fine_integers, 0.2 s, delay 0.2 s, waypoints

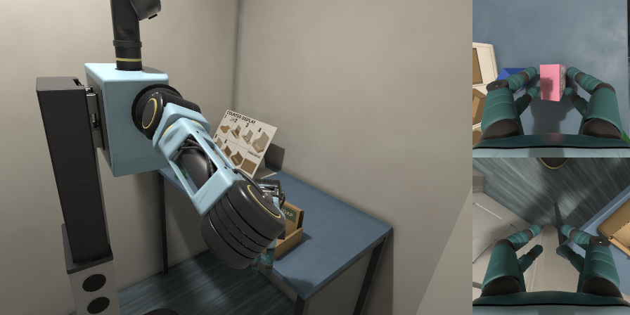R 289 -317 895, 5 -5 -100, 70 71 0, 28, tips 19 -22 131, 19 22 131, -19 22 131, -19 -22 131. L 445 320 865, 27 -39 -88, -95 2 -30, 43, tips 19 30 131, 19 -29 131, -19 -29 131, -19 30 131. Base. Camera -121 -760 1457, 51 76 -39, 84 -54 6
28926,-31671,89548,11676,28495,-468,2778,1874,-2207,13111,1857,2191,13113,-1857,2220,13111,-1857,-2198,13087,44509,32046,86466,20191,-21987,7446,4304,1868,3010,13065,1857,-2914,13094,-1857,-2931,13092,-1857,2964,13083,0,0,0

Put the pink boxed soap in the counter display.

28946,-31732,89498,11675,28494,-468,2743,1874,-2166,13174,1857,2198,13152,-1857,2194,13164,-1857,-2149,13135,44488,31987,85403,20215,-22013,7456,3806,1868,2610,13065,1857,-2314,12994,-1857,-2331,12992,-1857,2364,12983,36,93,4
